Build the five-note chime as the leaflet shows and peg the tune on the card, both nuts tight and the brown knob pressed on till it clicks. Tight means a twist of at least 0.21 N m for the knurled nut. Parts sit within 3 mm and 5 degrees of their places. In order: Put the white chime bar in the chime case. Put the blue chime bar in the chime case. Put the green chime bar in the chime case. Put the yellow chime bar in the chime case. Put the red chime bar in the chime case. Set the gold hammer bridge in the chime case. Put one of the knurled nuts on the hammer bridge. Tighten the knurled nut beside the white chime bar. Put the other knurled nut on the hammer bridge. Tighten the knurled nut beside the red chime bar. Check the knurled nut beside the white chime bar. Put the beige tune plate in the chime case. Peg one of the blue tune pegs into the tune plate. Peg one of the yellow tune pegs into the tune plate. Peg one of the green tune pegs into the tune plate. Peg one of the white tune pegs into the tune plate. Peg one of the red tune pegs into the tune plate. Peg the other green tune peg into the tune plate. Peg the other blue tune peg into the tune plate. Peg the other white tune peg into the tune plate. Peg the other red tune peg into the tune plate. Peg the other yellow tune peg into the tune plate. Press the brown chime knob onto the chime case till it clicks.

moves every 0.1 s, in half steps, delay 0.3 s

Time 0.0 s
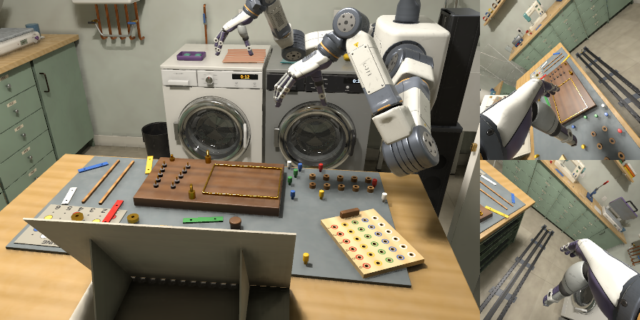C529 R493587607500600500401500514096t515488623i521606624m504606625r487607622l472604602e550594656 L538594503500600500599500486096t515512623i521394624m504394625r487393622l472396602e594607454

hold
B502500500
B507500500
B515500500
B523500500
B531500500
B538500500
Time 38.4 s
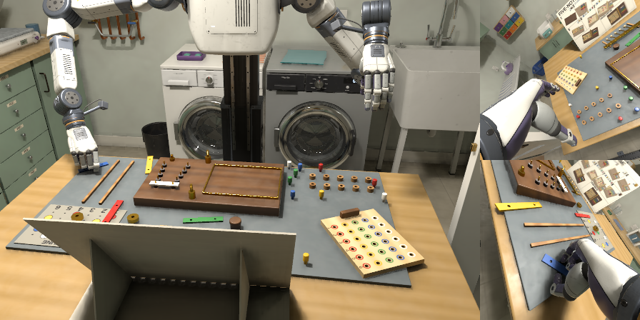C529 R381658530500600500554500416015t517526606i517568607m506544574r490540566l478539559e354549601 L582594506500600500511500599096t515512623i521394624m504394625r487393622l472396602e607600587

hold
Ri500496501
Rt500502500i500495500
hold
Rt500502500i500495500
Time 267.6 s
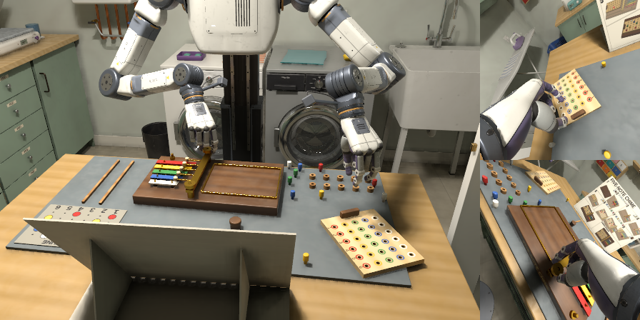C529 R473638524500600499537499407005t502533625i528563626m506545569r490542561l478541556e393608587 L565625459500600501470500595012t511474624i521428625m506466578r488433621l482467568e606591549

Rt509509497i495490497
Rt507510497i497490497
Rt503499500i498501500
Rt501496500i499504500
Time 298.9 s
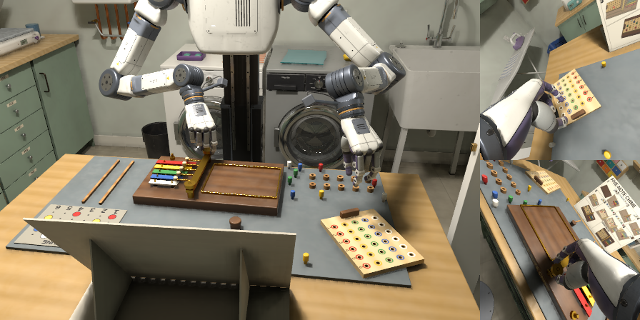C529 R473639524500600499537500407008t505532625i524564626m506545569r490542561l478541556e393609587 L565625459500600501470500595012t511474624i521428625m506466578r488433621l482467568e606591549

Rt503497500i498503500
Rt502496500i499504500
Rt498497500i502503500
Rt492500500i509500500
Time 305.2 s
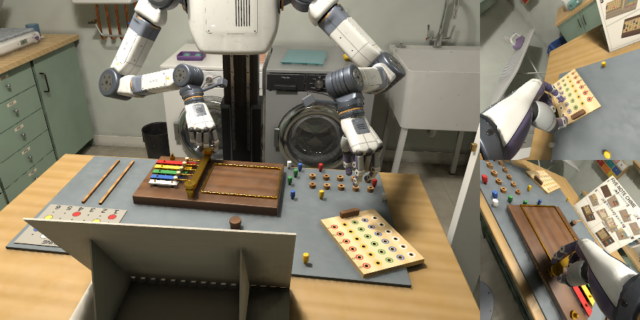C529 R472639524500600499537500407003t501535624i531560625m507545568r490541562l479540556e393609587 L565625459500600501470500595012t511474624i521428625m506466578r488433621l482467568e606591549

Rt515513496i492486494
Rt516514495
Rt516515495i492485494l500500501
Rt516516494
Rt516517494i494484494m500500501
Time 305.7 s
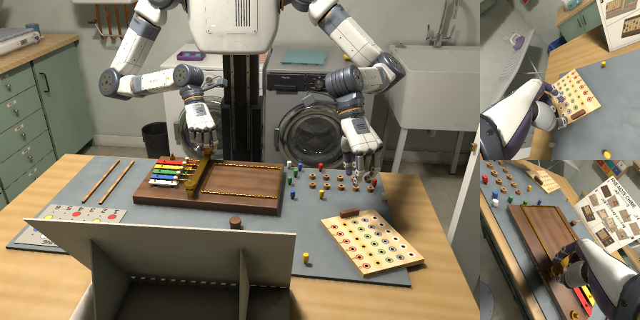C529 R473639524500600499537500407005t503533624i527562626m507545569r490541562l479540556e393609587 L565625459500600501470500595012t511474624i521428625m506466578r488433621l482467568e606591549

Rt516518494
Rt511498501i496502500
Rt510495500i498505500
Rt508495500i498505500
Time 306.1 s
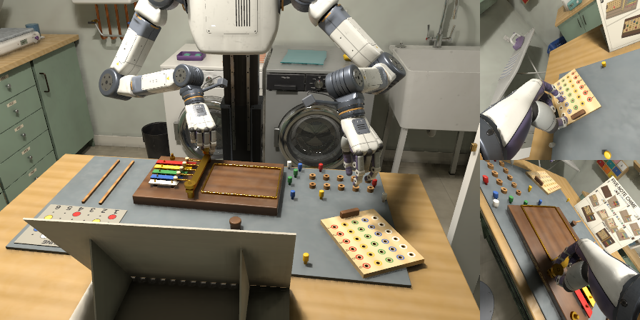C529 R473639523500600499538499407009t506531624i520565626m507545569r490541562l479540557e393608587 L565625459500600501470499595012t511474624i521428625m506466578r488433621l482467568e606591549

Rt500497500i504503500
Rt490501500i511499500
Rt484505500i516495500
Rt484508500i514492500
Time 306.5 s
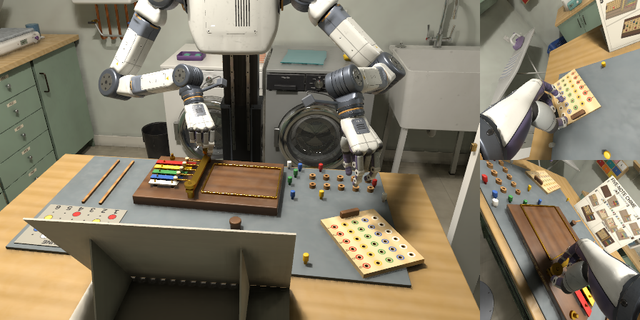C529 R472639524500600499537500407017t516526624i514570626m507545570r490541562l479540557e392608587 L565625459500600501470500595012t511474624i521428625m506466578r488433621l482467568e606591549

Rt493510500i506491499
Rt504513499i497487497
Rt513517498i492483495
Rt516511499i492486496
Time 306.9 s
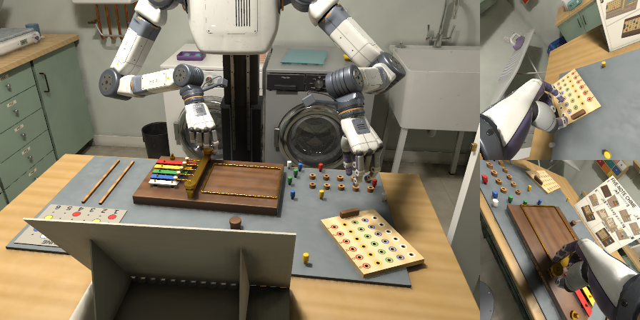C529 R473639524500600499537500407012t501528624i530567626m507545570r490541562l479540557e393609587 L565625459500600501470500595012t511474624i521428625m506466578r488433621l482467568e606591549

R500500500
Rt516511498i492487495
Rt516512496i492487494
Rt514514495i492486494
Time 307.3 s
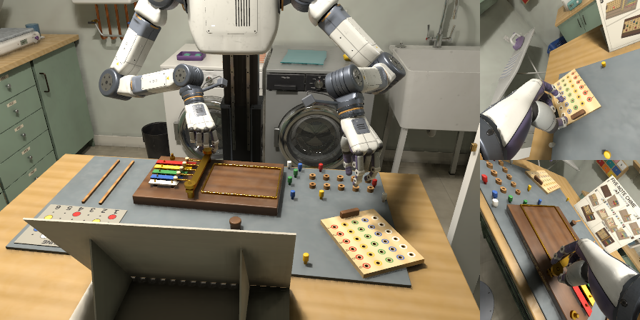C529 R472639524500600499537500407002t501535624i530560625m507545570r490541562l479540557e393609587 L565625459500600501470500595012t511474624i521428625m506466578r488433621l482467568e606591549

Rt514516494i492486494
Rt514517494i493486494
Rt514518494i493485494
Rt513519493
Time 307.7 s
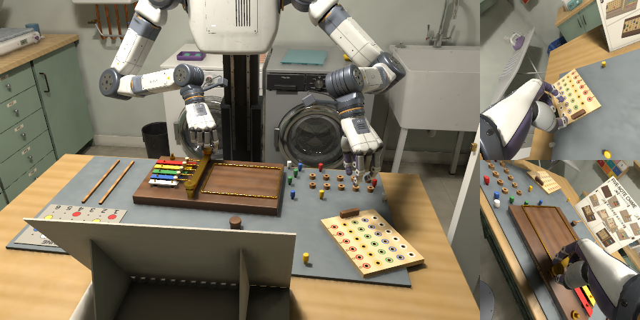C529 R473639524500600500538500407007t506531625i526562625m507545570r490541562l479540557e393609587 L565625459500600500470500595012t511474624i521428625m506466578r488433621l482467568e606591549

Rt508518494
Rt507511497i499489497
Rt508500499i498500499
Rt509495500i498506500
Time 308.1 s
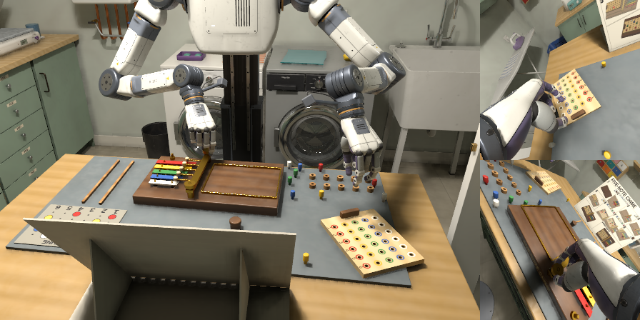C529 R473639524500600499538499407011t510530624i517566626m507545570r490541562l479540557e392608587 L565625459500600501470499595012t511474624i521428625m506466578r488433621l482467568e606591549

Rt507496500i498505500
hold
Rt499499500i500501500
Ri501500500
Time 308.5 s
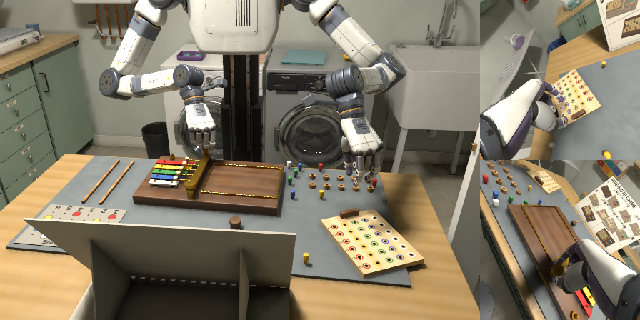C529 R472639523499600499538500407015t513527624i515569625m507545570r490541562l479540557e392608587 L565625459500600501470500595012t511474624i521428625m506466578r488433621l482467568e606591549

Rt500500501i500499500
Rt499499501m500500502r500500502l500500501
Rt499499500l500500502
hold
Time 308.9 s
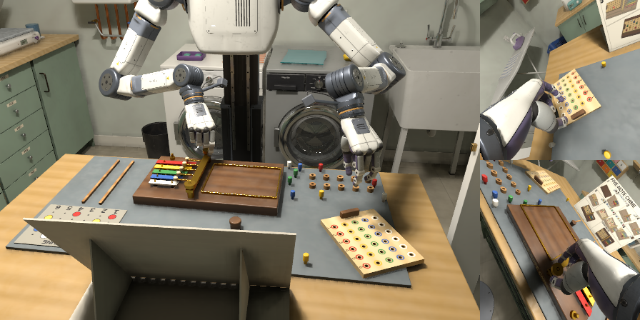C529 R473639524500600499537500407019t516524624i515571626m507545570r490541562l479540557e393608587 L565625459500600501470500595012t511474624i521428625m506466578r488433621l482467568e606591549

Rt499497500i500502500m499500502r500499502l500499502
R500502500
Rt500498500
Rm500499501
R500502500
hold
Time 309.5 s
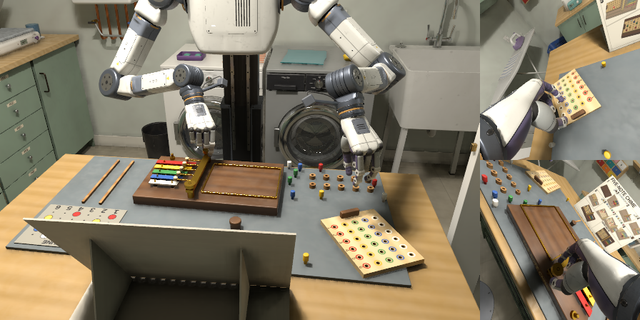C529 R472639524500600499537500407022t515522624i515572626m506544573r490540566l479539560e393609587 L565625459500600501470500595012t511474624i521428625m506466578r488433621l482467568e606591549

R500502500
R500502500
hold
R499502502
R500504500
hold
R500500500
hold
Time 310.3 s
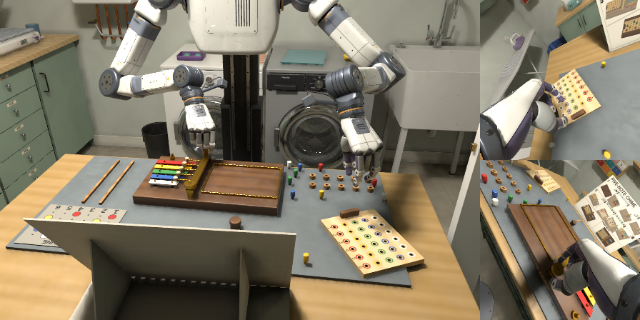C529 R472639524500600499537499407022t515521624i515573626m506543574r490540566l479539560e392608587 L565625459500600500470500595012t511474624i521428625m506466578r488433621l482467568e606591549

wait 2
Ri500499499
hold
Rt500505500i500495500
Ri500497500
Ri500497500
Rt500504500i500495500
Rt500504500i500501500
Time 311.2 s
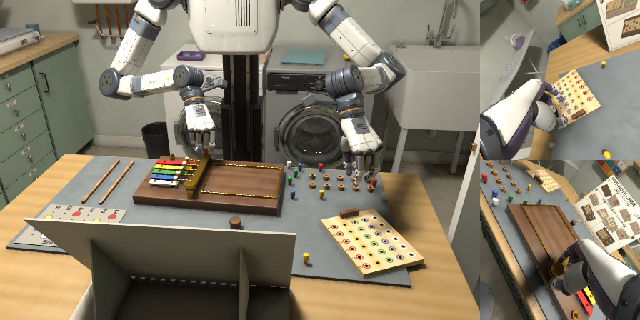C529 R472639524500600499537500407021t515522624i515571625m506543574r490540566l479539560e392609587 L565625459500600501470500595012t511474624i521428625m506466578r488433621l482467568e606591549

Rt500504500
R500502500t501505499i501494499l500500499
R500504500t501511497i501487497m500500497r500500497l501500497
Rt501516495i502482495
R500504500m500500497
Ri502483496m500500497r500500497l501500497
R500504500t502516495m500500497
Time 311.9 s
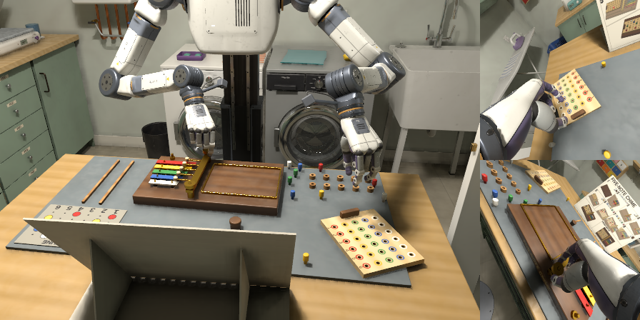C529 R472639524500600499537499407013t515528624i515569625m506543573r490540565l479539559e393609587 L565625459500600500470500595012t511474624i521428625m506466578r488433621l482467568e606591549

Rm500500497r500500497
Rm500500497r499500497l500500498
hold
Rm500500497r500501497l500501498
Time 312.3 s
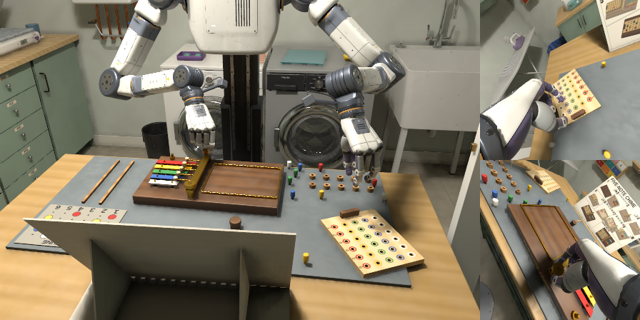C529 R473639524500600499537499407012t515528624i515567625m506543569r491540561l480539555e393609587 L565625459500600500470500595012t511474624i521428625m506466578r488433621l482467568e606591549

hold
hold
Rm500501498r499501499l500501499
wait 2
Rm500501499r500502499l500501499
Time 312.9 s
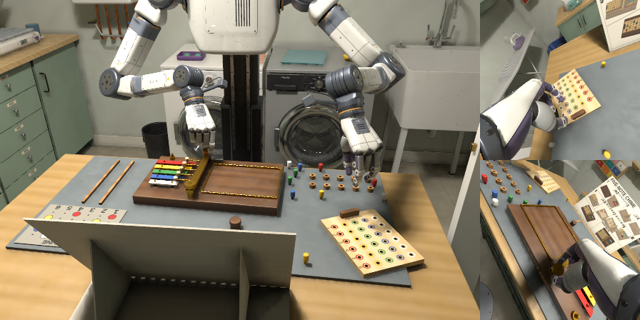C529 R473639524500600499537499407013t515528624i515567625m506544563r490541557l479541552e392609587 L565625459500600500470500595012t511474624i521428625m506466578r488433621l482467568e606591549

hold
hold
hold
R499502502500500500500
R499504502
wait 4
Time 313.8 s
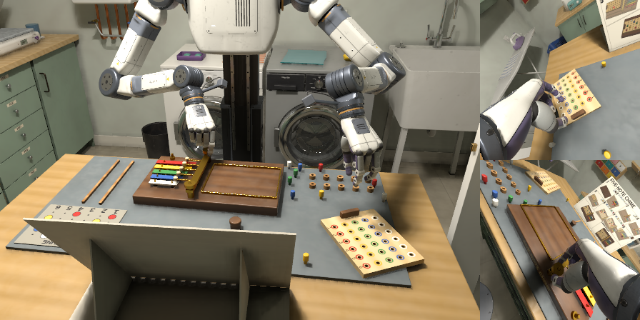C529 R473639524500600498537498407013t515528624i515567625m506545562r490543556l478542551e392608588 L565625459500600501470500595012t511474624i521428625m506466578r488433621l482467568e606591549

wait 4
R500504500501504498500
R500504500501516498500
R500504500502526501500
R500504500502530501500
R500504500502530501500
R497504500502530501500
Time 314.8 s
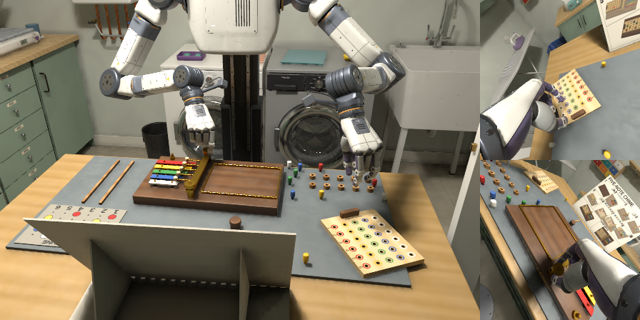C529 R473639524501600498533498406013t515528624i515567625m506545562r490543556l478542551e393609589 L565625459500600500470500595012t511474624i521428625m506466578r488433621l482467568e606591549

R496504499502530501500
R496504499502530501500
R498504499502532501500
R500504500502532501500t506516496i502486496
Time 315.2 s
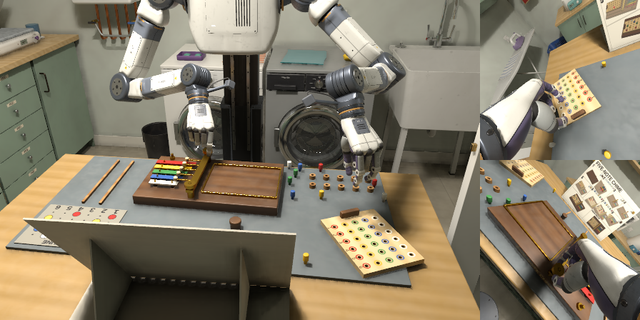C529 R473639524501600498517498401013t513528624i515567625m506545562r490543556l478542551e400613592 L565625459500600501470500595012t511474624i521428625m506466578r488433621l482467568e606591549

R498504499500532503500
R498504499500532503500
R497504500500528500500t508517495
R500504500500520500500
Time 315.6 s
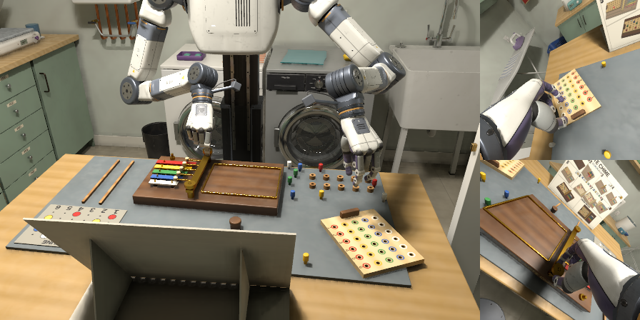C529 R473639523501600499494499400012t511529624i516566625m506545562r490543556l478542551e408617594 L565625459500600501470500595012t511474624i521428625m506466578r488433621l482467568e606591549

R497504500502514501500t510517495
R498504499502512501500
R498504499502512501500
R500504500500512500500
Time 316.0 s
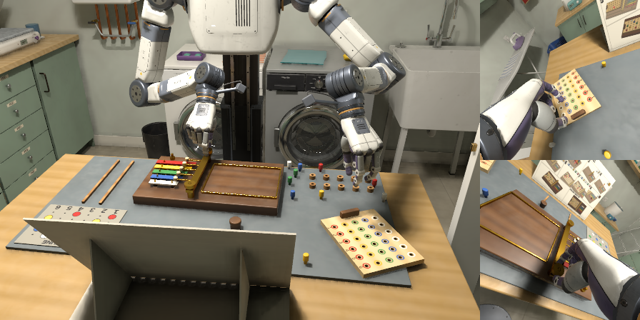C529 R473639523500600498477498403012t511529624i516565625m506545562r490543556l478542551e415619595 L565625459500600501470500595012t511474624i521428625m506466578r488433621l482467568e606591549

R497504500500512500500t511517495i500487496
R497504500502512501500
R498504499502512501500t512517495
R500504500502512501500
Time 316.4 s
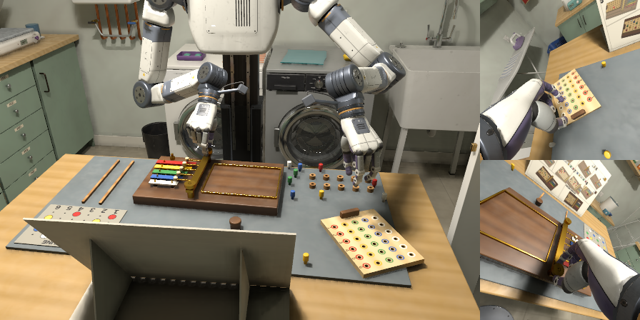C529 R473639523500600498470498405012t511528624i517565625m506545562r490543556l478542551e418620596 L565625459500600500470500595012t511474624i521428625m506466578r488433621l482467568e606591549

R500500500500500500500
hold
hold
hold
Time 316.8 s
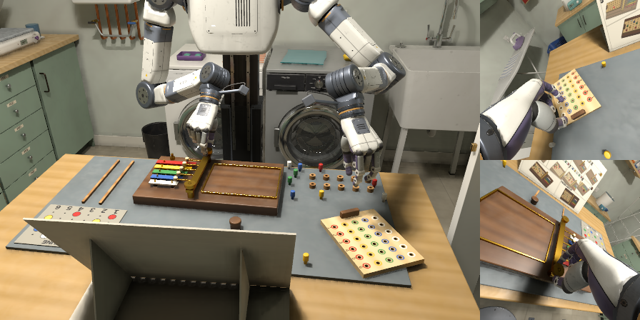C529 R473639523499600498464498407012t511528624i516565625m506545562r490543556l478542551e421620596 L565625459500600501470500595012t511474624i521428625m506466578r488433621l482467568e606591549

hold
R500500500500500500500t511516496i501489497
Rt505507499i500495499
Rt500499500i500501500
Rt500497500i500503500
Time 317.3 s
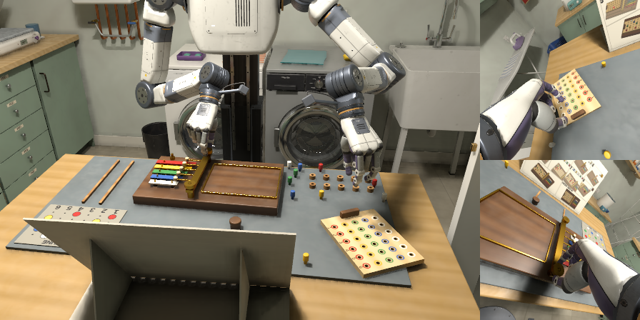C529 R473639523499600498466498406012t512528624i515566625m506545562r490543556l478542551e420620596 L565625459500600501470500595012t511474624i521428625m506466578r488433621l482467568e606591549

Rt501496500i500504500
Rt501497500i500503500
Rt501497500m500500501r500500501l500500501
Rt502497500i500501500m500499505r500498504l500498504
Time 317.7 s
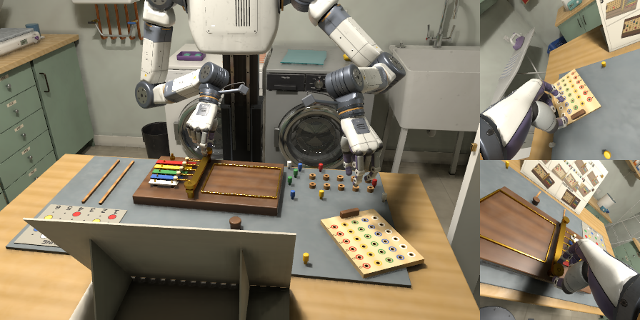C529 R473639523499600498466498406016t511525624i515568625m506545562r490543556l478542551e419620596 L565625459500600501470500595012t511474624i521428625m506466578r488433621l482467568e606591549

Rt502498500i500501500m500498507r500499503l500499503
Rm500499507
Rr500500502l500500502
hold
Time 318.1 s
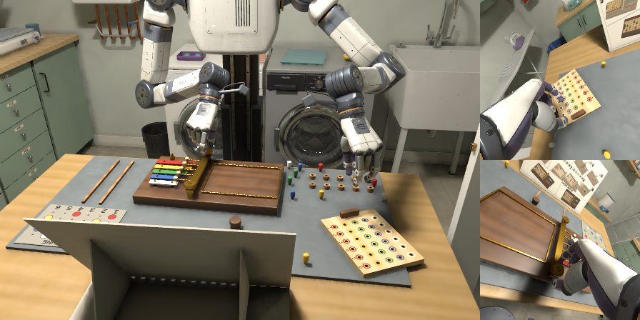C529 R473639523499600498466498406021t513522624i515571625m506544565r490542558l478541553e420620596 L565625459500600501470500595012t511474624i521428625m506466578r488433621l482467568e606591549

hold
Rr500500502l501500501
hold
Rr500499501l501499501
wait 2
R500500500500494500500
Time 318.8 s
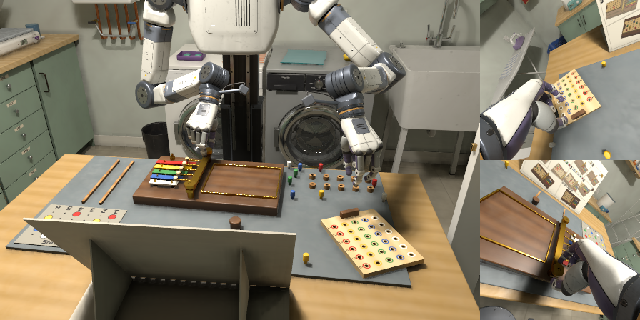C529 R473639523499600498466498406021t514521624i515571625m506544571r490541562l478540556e420620596 L565625459500600501470500595012t511474624i521428625m506466578r488433621l482467568e606591549

R500500500500476500500
R498500499500460500500
R497500498500452500500
R497500498500450500500r500500501
R498500499500448500500
R498500499501448498500
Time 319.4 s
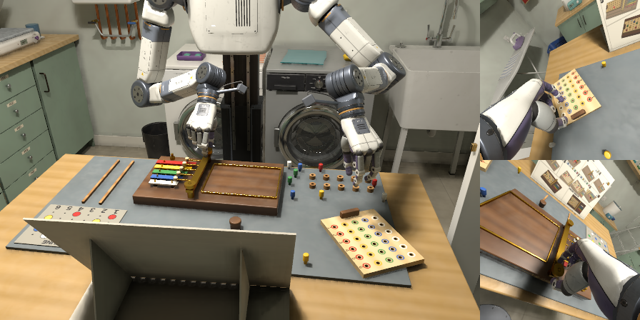C529 R473639523499600498476498403021t514521624i515571625m506544571r490540562l479539556e414619595 L565625459500600501470500595012t511474624i521428625m506466578r488433621l482467568e606591549

R498500499501450498500m500500501l500500501
R498500499501450498500
R498500499500456500500
R498500499500472500500t501500500i500501500m500500502r500500502l500500501
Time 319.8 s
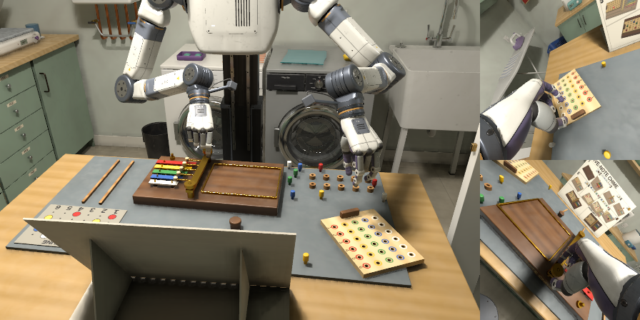C529 R473639523500600498515498401021t514521624i515571625m506544571r490540563l479539557e402614592 L565625459500600501470500595012t511474624i521428625m506466578r488433621l482467568e606591549

Rl500500502
Rm500500502r500500502
hold
Rm500500501
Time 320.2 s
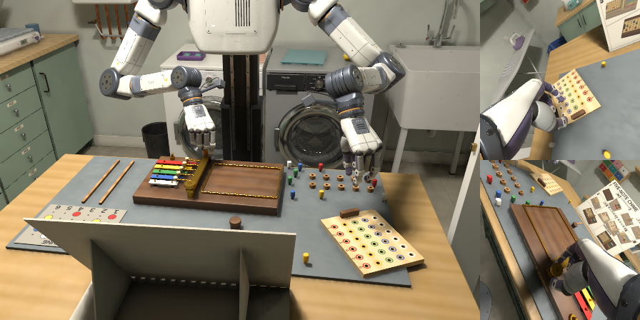C529 R472639523500600498542499409021t514521624i515571625m506544571r490540563l479539557e392608588 L565625459500600501470500595012t511474624i521428625m506466578r488433621l482467568e606591549

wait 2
Rt501504500i500497500
hold
Ri499497500
Rt500503500i499497500
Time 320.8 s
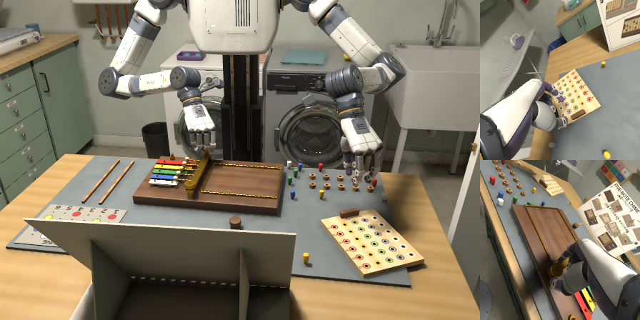C529 R472639523500600498544499410022t514522624i515573625m506543574r490540566l479539559e392608588 L565625459500600501470500595012t511474624i521428625m506466578r488433621l482467568e606591549

Rt500498500i500496500
Ri500496500
Ri500496500
Ri500496500
Ri500498500
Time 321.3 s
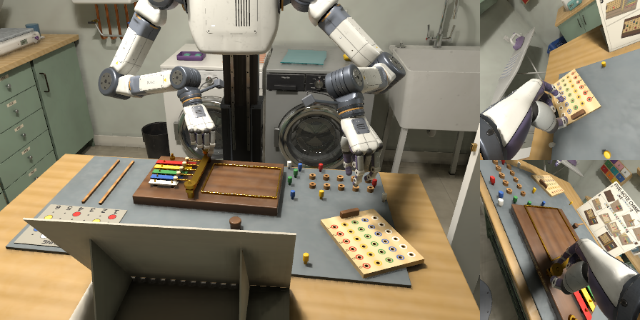C529 R472639523500600499544499410016t515525624i515568625m506543574r490540566l479539559e392608588 L565625459500600501470500595012t511474624i521428625m506466578r488433621l482467568e606591549

Rt501505500i501495499
Rt501512498i502489497m500500497r500500497l500500498
Rt501516496i502485495l501500497
R500502503t501513497i502486496m500500497r500500497
Rt501514497i502485496m500500497r500500497l501501498
R502504501t501514497m500500497r500500497l500500498
Rt502516496i503483495m500500497l500500498
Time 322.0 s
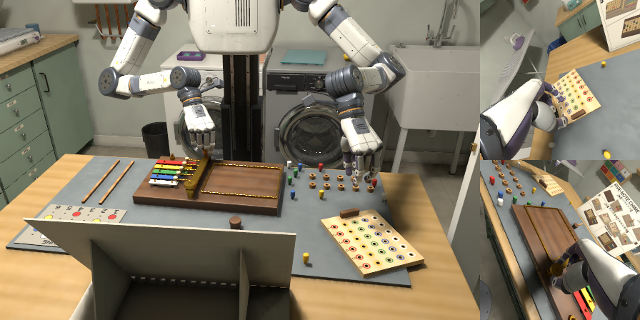C529 R472639523500600498543498410014t515525624i516565625m506544572r490541564l478539558e392608588 L565625459500600501470500595012t511474624i521428625m506466578r488433621l482467568e606591549

Rm500500497r500500497l500500498
Rm500500497l500501498
Rm500500497r500501497l500501498
R500504503
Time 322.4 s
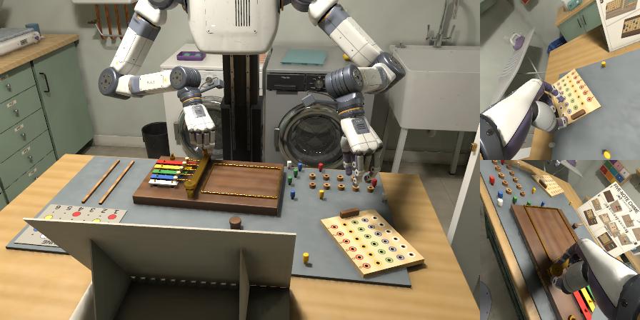C529 R472639523500600498543498410013t515526624i515564625m507544568r490540560l479540555e392608588 L565625459500600500470500595012t511474624i521428625m506466578r488433621l482467568e606591549

Rm500501498l500501498
Rm500501498r499501499
R500504500
hold
R500502500500500500500r500501499
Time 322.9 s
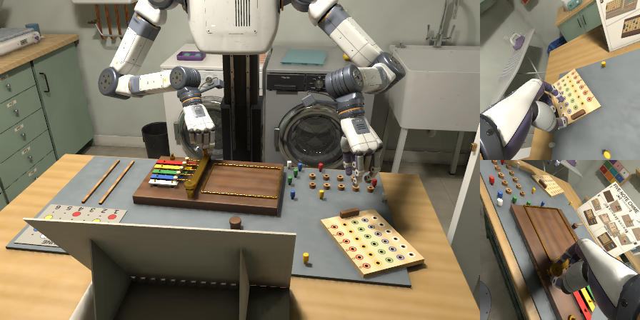C529 R472639523500600498543498410013t515526624i516564625m507544564r490541557l478541552e392608588 L565625459500600501470500595012t511474624i521428625m506466578r488433621l482467568e606591549

hold
R502504501
hold
hold
R500504500
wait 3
R499502502
hold
R500504500
hold
hold
R500504500500502500500
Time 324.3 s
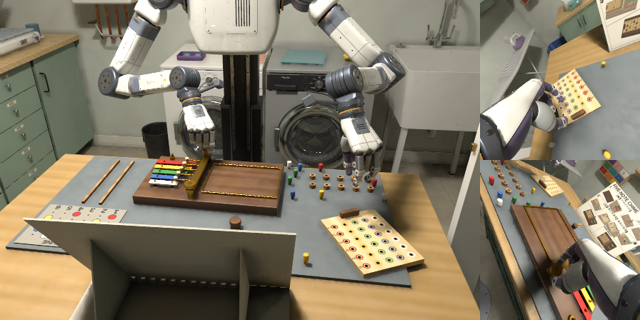C529 R472639523501600498543498410013t515526624i516564625m507545563r490543556l478542551e391608589 L565625459500600501470499595012t511474624i521428625m506466578r488433621l482467568e606591549

R500504500502510501500
R500502500502518501500
R500504500500522500500
R499504502500522500500
